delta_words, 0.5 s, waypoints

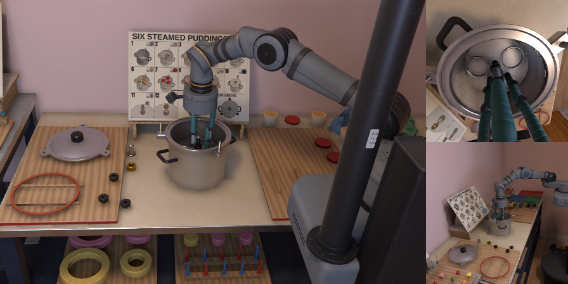R 3 761 1162, 0 100 0, 54 0 -84, 36. Base. Camera 864, 4 54 84, 100 -7 0

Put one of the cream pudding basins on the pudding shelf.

R right 2 up 112 B500500500
